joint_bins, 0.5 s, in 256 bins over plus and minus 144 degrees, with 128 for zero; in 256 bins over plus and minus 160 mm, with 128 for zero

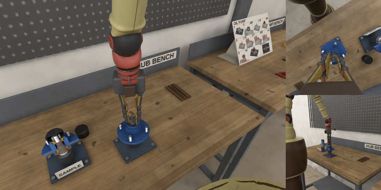R joints -8 13 41 101 0 25 -159, 505 66 164, 1 0 -100, 23 97 0, 23. Torso joints 409. Base. Camera 86 150 595, 75 -23 -62, -31 -95 -2

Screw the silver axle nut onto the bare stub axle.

128 128 128 128 127 128 184 22 128 128 128 128
